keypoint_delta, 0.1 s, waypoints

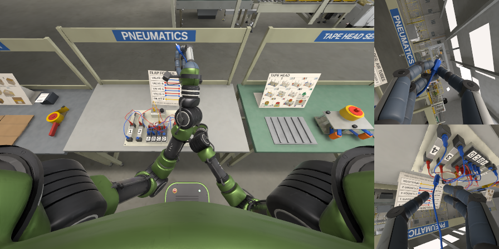R 19 697 393, -43 67 61, -82 -1 -58, 27, tips 0 -23 146, 12 21 146, -12 21 147. L -18 254 445, -22 -17 96, 34 -94 -9, 0, tips 0 9 144, 12 -13 147, -12 -1 144. Base. Head 0 60. Camera 937, 0 87 50, 100 0 0

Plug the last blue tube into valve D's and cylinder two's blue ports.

R514537498466470508474460513t500499500i500500500m500501500 L500500500500500500500500500t500487494i500514494m500506497 B499500500 E501500
